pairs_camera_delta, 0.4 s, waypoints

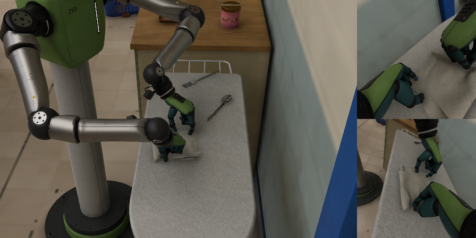R -44 124 1501, -11 77 62, 50 -50 71, 0, tips 10 43 124, 17 49 125, 7 45 62, -10 43 56, -22 42 51. L 14 40 1604, 1 87 49, -95 -14 27, 25, tips 15 -19 124, 15 -74 125, 6 -44 74, -10 -40 66, -21 -39 60. Camera 1924, -1 -78 -62

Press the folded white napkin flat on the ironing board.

R: position x=+0 y=+2 z=+1 rotation rx=-0.3 ry=+0.1 rz=-0.2 thumb thumb_x=+7 thumb_y=+17 thumb_z=-6 index index_x=+3 index_y=-15 index_z=-7 middle middle_x=+0 middle_y=+0 middle_z=+0 ring ring_x=+0 ring_y=+0 ring_z=+0 little little_x=+1 little_y=-1 little_z=+1 | L: position x=+0 y=+2 z=+1 rotation rx=+0.1 ry=+0.2 rz=+0.0 grip=-6 thumb thumb_x=+1 thumb_y=-6 thumb_z=-1 index index_x=+1 index_y=+7 index_z=-1 middle middle_x=+0 middle_y=+0 middle_z=-3 ring ring_x=+0 ring_y=+0 ring_z=-3 little little_x=+0 little_y=+0 little_z=-2
